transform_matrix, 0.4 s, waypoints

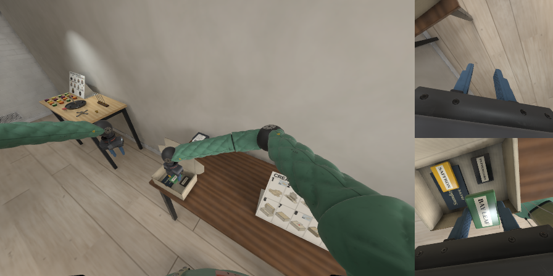R 637 205 138, -1 0 -100, -51 -86 1, 49. L 747 575 231, 0 0 -100, -34 94 0, 39. Base. Head 0 41. Camera 151 8 905, 74 0 -67, 0 -100 0
right matrix: 0.862 -0.507 -0.010 0.637 -0.507 -0.862 -0.001 0.205 -0.008 0.006 -1.000 0.138; gripper: 0.049
left matrix: -0.940 -0.341 0.000 0.747 -0.341 0.940 0.002 0.575 -0.001 0.002 -1.000 0.231; gripper: 0.039
base: 0.000 0.000 0.000
head: 0.000 0.721

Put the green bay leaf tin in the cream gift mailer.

right matrix: 0.875 -0.484 0.000 0.670 -0.484 -0.875 0.004 0.281 -0.002 -0.004 -1.000 0.099; gripper: 0.043
left matrix: -0.940 -0.341 0.000 0.747 -0.341 0.940 0.003 0.575 -0.001 0.002 -1.000 0.232
